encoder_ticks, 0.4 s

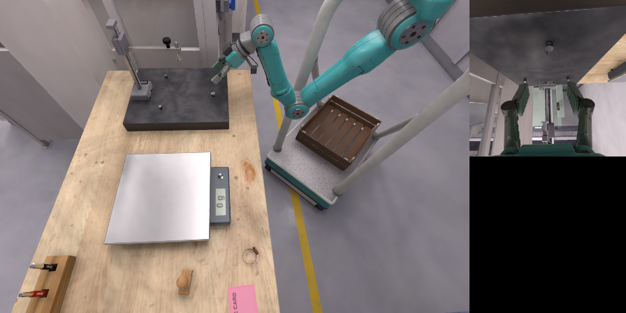R joints 47 29 126 0 -111 0, 725 -447 1058, 47 -50 -73, 72 69 0, 62. Camera 1205 74 1610, -39 -33 -86, -67 74 3
2579,2374,3482,2050,782,2047,62

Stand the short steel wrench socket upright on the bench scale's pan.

2573,2322,3531,2045,780,2049,62
